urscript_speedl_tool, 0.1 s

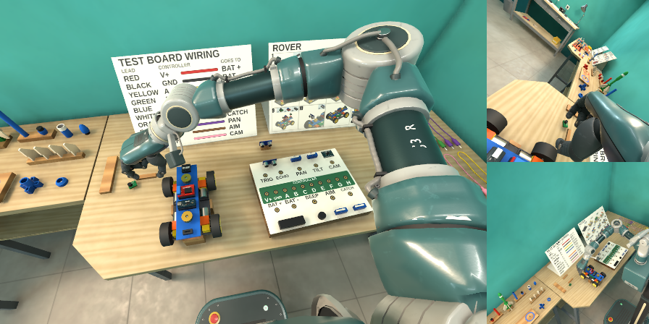R -236 445 278, -13 99 -2, -98 -13 -18, 25, tips 15 20 124, 15 75 125, 6 43 74, -10 40 66, -21 39 60. Base. Head -10 54. Camera 1355, 0 81 58, 100 0 0

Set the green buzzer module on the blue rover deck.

speedl(in_tool([-0.106, 0.184, 0.160, 0.18, -0.42, -0.77]), a=5)
rq_move(191)
set_thumb([0.000, 0.000, 0.000])
set_index([-0.003, -0.009, 0.002])
set_middle([0.000, 0.000, 0.000])
set_ring([0.000, 0.000, 0.000])
set_little([0.000, 0.000, 0.000])
set_base([0.000, 0.000, 0.00])
set_head([0.00, 0.00])
